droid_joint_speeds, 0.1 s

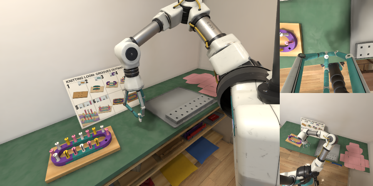R joints -26 144 41 117 -56 67 28, 443 -129 908, -3 -2 -100, -89 -45 3, 7, tips 0 -10 199, 9 5 199, -8 5 199. Torso joints 207. Base. Camera 159 288 1271, 48 -76 -44, -87 -49 -11

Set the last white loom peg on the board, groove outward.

[-0.71, 0.11, 0.78, -0.48, -0.29, 0.41, 1.06, 1.00, 0.000, 0.000, 0.000, 0.000, 0.000, 0.000, 0.000, 0.000, 0.000, 0.002, 0.000, 0.000, 0.00]
